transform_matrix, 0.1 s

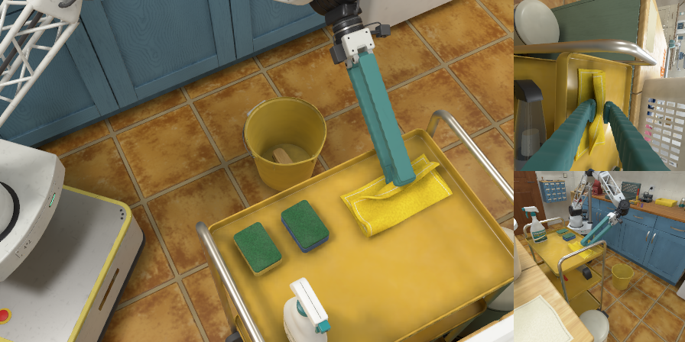R 1067 281 849, 55 -66 -51, 32 -39 86, 19. Camera 1022 -369 1963, -19 45 -87, 95 32 -5
matrix: 0.772 0.317 0.550 1.067 0.635 -0.394 -0.665 0.281 0.006 0.863 -0.505 0.849; gripper: 0.019

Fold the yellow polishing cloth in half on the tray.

matrix: 0.772 0.317 0.550 1.067 0.635 -0.394 -0.664 0.281 0.006 0.862 -0.506 0.849; gripper: 0.022
